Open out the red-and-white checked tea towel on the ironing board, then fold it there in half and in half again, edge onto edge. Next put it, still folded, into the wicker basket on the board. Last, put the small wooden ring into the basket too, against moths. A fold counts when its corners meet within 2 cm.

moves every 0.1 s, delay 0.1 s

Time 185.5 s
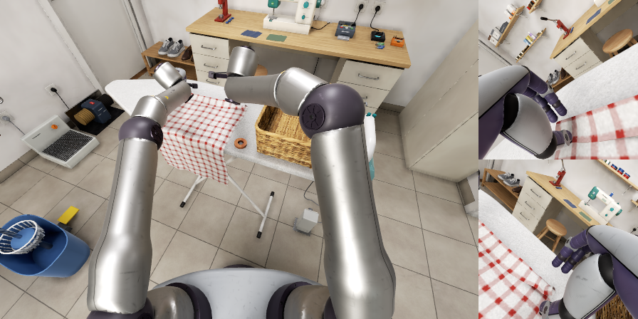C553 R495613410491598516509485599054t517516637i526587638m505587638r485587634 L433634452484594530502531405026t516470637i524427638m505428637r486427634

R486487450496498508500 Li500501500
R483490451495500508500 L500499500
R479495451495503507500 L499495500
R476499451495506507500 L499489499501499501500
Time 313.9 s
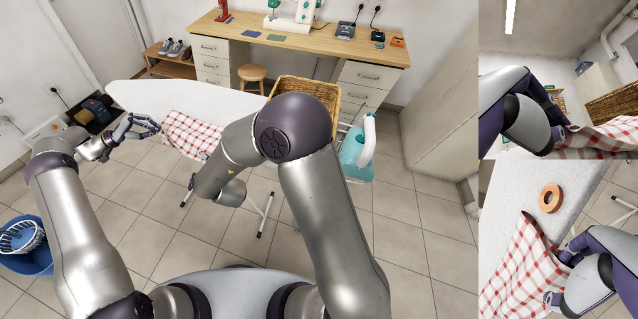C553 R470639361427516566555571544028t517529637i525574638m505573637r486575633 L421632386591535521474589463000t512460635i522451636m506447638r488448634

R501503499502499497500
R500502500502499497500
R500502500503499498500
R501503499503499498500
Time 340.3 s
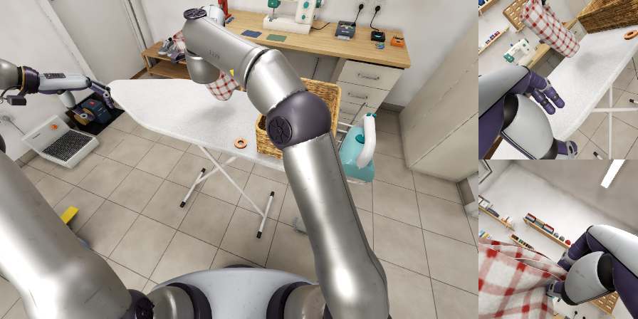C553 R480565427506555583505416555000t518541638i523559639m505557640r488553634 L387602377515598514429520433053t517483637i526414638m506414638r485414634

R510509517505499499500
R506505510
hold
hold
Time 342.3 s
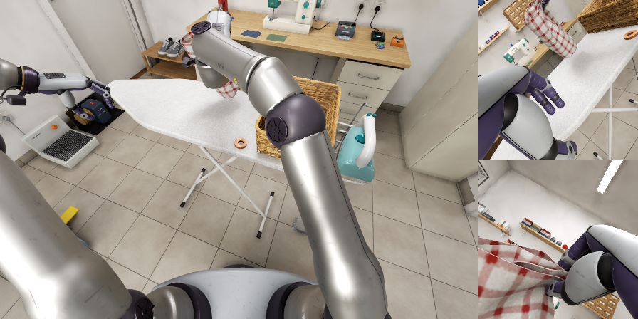C553 R483567431506551586504414551000t518541638i523559639m505557640r488553634 L387602377515598514429520433053t517483637i526414638m506414638r485414634

hold
hold
hold
hold
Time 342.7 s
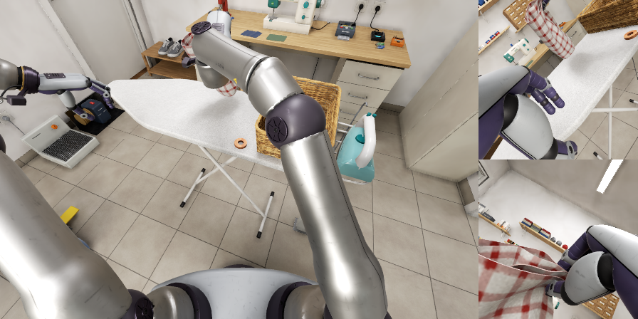C553 R483567431506551586504414551000t518541638i523559639m506557640r488553634 L387602377515598514429520433053t517483637i526414638m506414638r485414634

hold
hold
hold
hold
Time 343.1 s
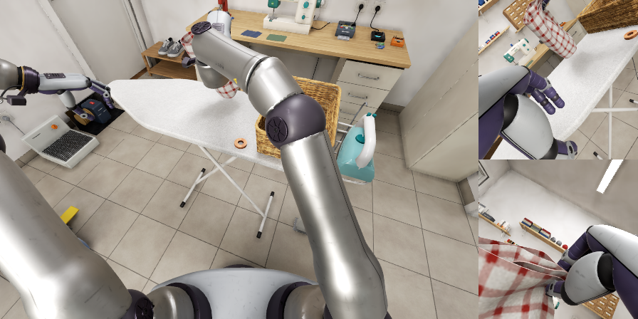C553 R483567431506551586504414551000t518541638i523559639m506557640r488553634 L387602377515598514429520433053t517483637i526414638m506414638r485414634

hold
hold
hold
R499509499500503500500
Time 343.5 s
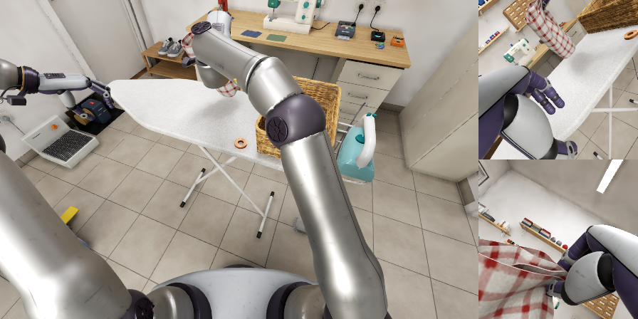C553 R483567431506551586504414551000t518541638i523559639m505557640r488553634 L387602377515598514429520433053t517483637i526414638m505414638r485414634

R498517497499506500500
R497521494498507501500
R499520491497507501500
R498519486497506500500
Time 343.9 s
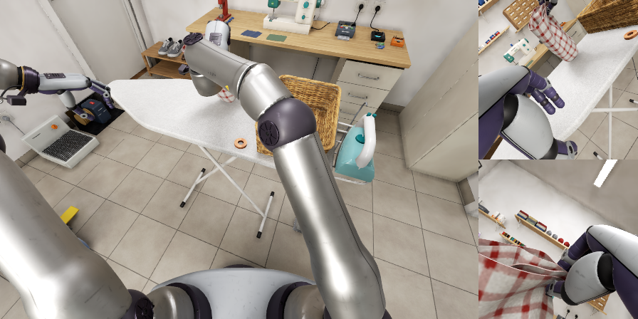C553 R483575429513553583509415553000t518541638i523559639m506557640r488553634 L387602377515598514429520433053t517483637i526414638m506414638r485414634

R498517480496506500500
R497516477496505500500
R498516477496505500500
R498517477497504501500
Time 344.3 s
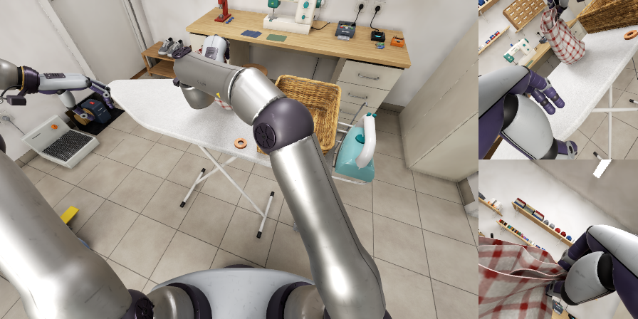C553 R482583420519558579514418556000t518541638i523559639m505557640r488553634 L387602377515598514429520433053t517483637i526414638m506414638r485414634

R498517476498503501500
R498518476
R497518475
R498519476500501499500
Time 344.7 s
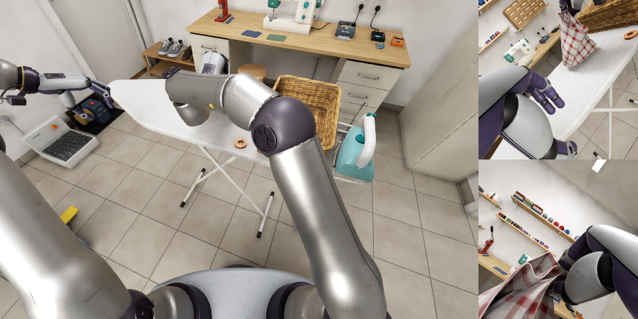C553 R481591409521559578516419557000t518541638i523559639m506557640r488553634 L387602377515598514429520433053t517483637i526414638m505414638r485414634

R497520476
R498521477501501500500
R498521478502501500500
R497522478502501499500
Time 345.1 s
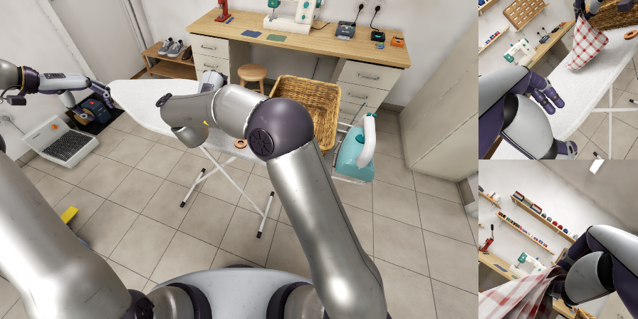C553 R480599399522557579516418555000t518541638i523559639m506557640r488553634 L387602377515598514429520433053t517483637i526414638m505414638r485414634

R498522478502501499500
R499522478502500499500
R498521478503500499500
R498522480503501499500
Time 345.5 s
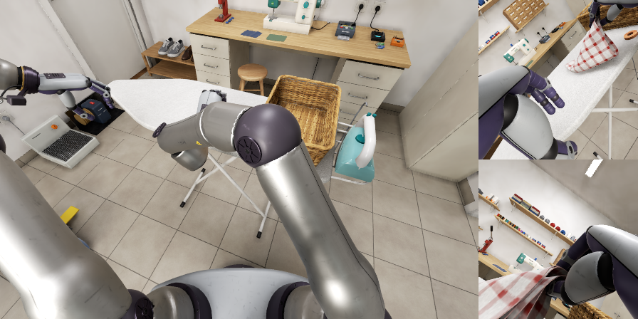C553 R479609389523554581515416552000t518541638i523559639m506557640r488553634 L387602377515598514429520433053t517483637i526414638m506414638r485414634

R498521481502501499500
R498521483502501499500
R498521483503501499500
R498522484503501499500
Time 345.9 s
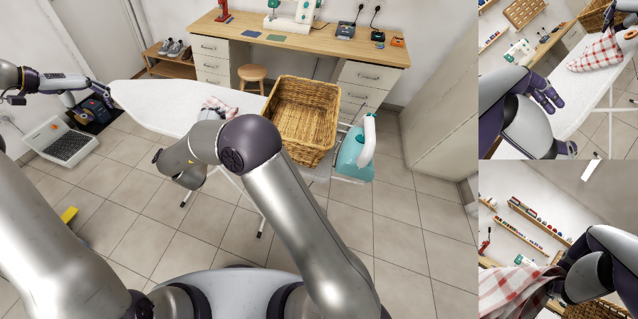C553 R479618381524550583514413548000t518541638i523559639m505557640r488553634 L387602377515598514429520433053t517483637i526414638m505414638r485414634

R498521484503501499500
R498520485
R499518487502500499500
R499517488503500499500
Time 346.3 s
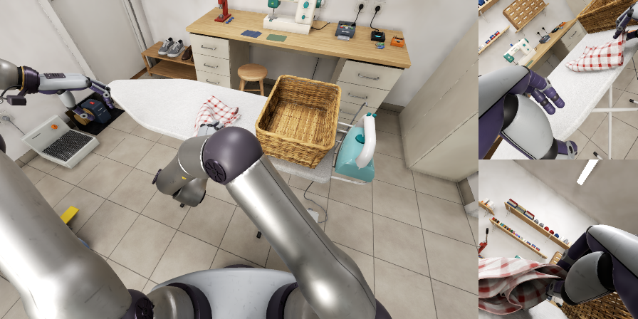C553 R478626375525546585513411545000t518542638i523559639m506557640r488553634 L387602377515598514429520433053t517483637i526414638m506414638r485414634

R499516490503500499500
R499515490502500499500
R499513491502500499500
R499508494
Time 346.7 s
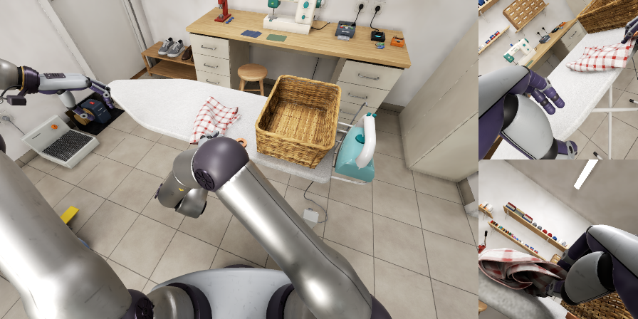C553 R477632371526543587512410541000t518542638i523560639m506557640r488553634 L387602377515598514429520433053t517483637i526414638m506414638r485414634

hold
hold
hold
R501489505498500501500 L504494502500500499500t500505500i500495500m500494500r500495500
R502478510495499501500 L508487504500499498500t500509500i501491500m500491500r499491500
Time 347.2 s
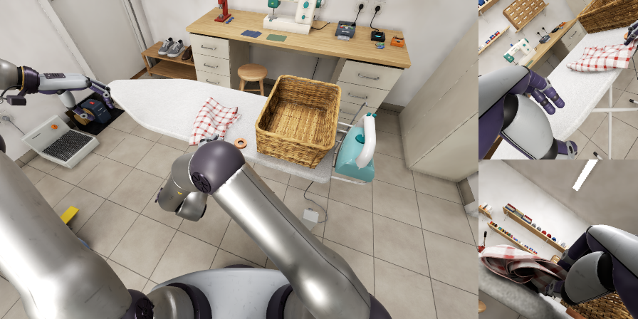C553 R477633370526543587512410541000t518542638i523560639m505557640r488553634 L387602377515598514429521433053t517483637i526414638m505414638r485413634

R503469513493497502500 L513481506500499497500
R502463515492496502500 L515477507501499497500
R503459518491497503500 L518474510502498497500i500499500
R503458519490498504500 L520472513503496497500
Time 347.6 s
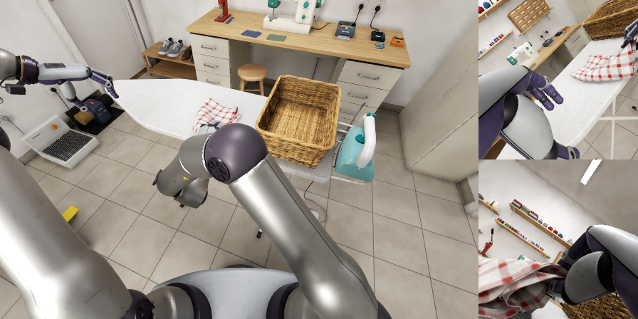C553 R478619376521552582512415551000t518542638i523560639m505557640r488553634 L393593380519597515431524432070t517492637i526406638m505406638r484405634

R503457520490497504500 L523471516505494497500
R503457519491495504500 L523470516506494497500
R504457519492494503500 L523471517507494497500
R504456519493494503500 L523472518507494496500
